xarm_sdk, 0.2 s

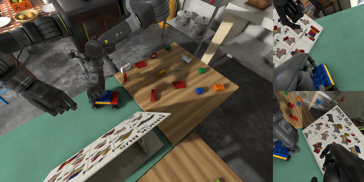R 438 -317 162, 0 0 -100, 83 56 0, 35, tips 15 12 112, 15 81 113, 6 43 74, -10 40 66, -22 39 60. L 391 -196 58, -2 -4 -100, -78 63 -1, 32, tips 15 -15 109, 15 -79 110, 6 -44 67, -10 -42 59, -21 -41 53. Base. Camera 768 -229 592, -44 32 -84, 59 80 -1
right.set_servo_cartesian([437.8, -317.2, 162.5, 179.9, -0.1, 124.0])
right.set_gripper_position(310)
right.move_thumb(15.4, 12.3, 112.0)
right.move_index(15.3, 81.3, 112.8)
right.move_middle(6.1, 43.5, 73.9)
right.move_ring(-10.2, 40.2, 65.6)
right.move_little(-21.7, 38.9, 59.6)
left.set_servo_cartesian([390.6, -196.5, 57.5, -179.5, -2.8, -129.0])
left.set_gripper_position(285)
left.move_thumb(15.4, -14.6, 108.9)
left.move_index(15.4, -79.1, 109.9)
left.move_middle(6.4, -44.4, 66.8)
left.move_ring(-10.3, -41.6, 58.9)
left.move_little(-21.2, -40.6, 53.5)
base.move(0.0, 0.0, 0.0)

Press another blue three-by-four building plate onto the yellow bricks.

right.set_servo_cartesian([438.0, -317.3, 161.9, 179.9, -0.1, 124.0])
right.set_gripper_position(312)
right.move_index(15.3, 81.5, 113.2)
right.move_middle(6.1, 43.5, 73.6)
right.move_ring(-10.2, 40.2, 65.3)
right.move_little(-21.4, 39.0, 59.7)
left.set_servo_cartesian([390.7, -196.9, 58.3, -179.5, -2.8, -129.0])
left.set_gripper_position(286)
left.move_thumb(15.4, -13.6, 109.9)
left.move_index(15.4, -80.1, 110.9)
left.move_middle(6.5, -44.4, 66.9)
left.move_ring(-10.5, -41.6, 58.8)
left.move_little(-20.7, -40.6, 53.7)
base.move(0.0, 0.1, 0.0)
